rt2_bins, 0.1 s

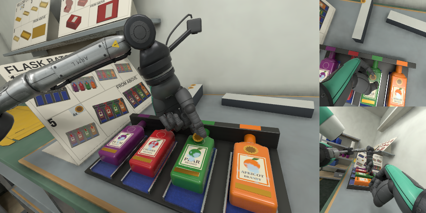R 444 -163 130, -18 70 -69, 33 71 62, 0, tips 21 44 80, 17 47 124, 6 44 75, -10 40 67, -22 39 60. L 503 119 78, -29 -61 -74, -65 -44 62, 8, tips 15 -30 124, 15 -64 125, 7 -44 74, -10 -40 66, -21 -39 59. Base. Head 29 7. Camera 244 44 273, 77 47 -42, 45 -88 -17

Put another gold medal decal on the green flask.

0 128 128 128 128 128 128 255 128 128 128 128 128 128 128 128 128 128 128 128 128 128 128 128 128 129 129 128 128 233 128 128 128 128 128 128 128 128 128 128 128 128 128 128 128 128 128 128 128 128
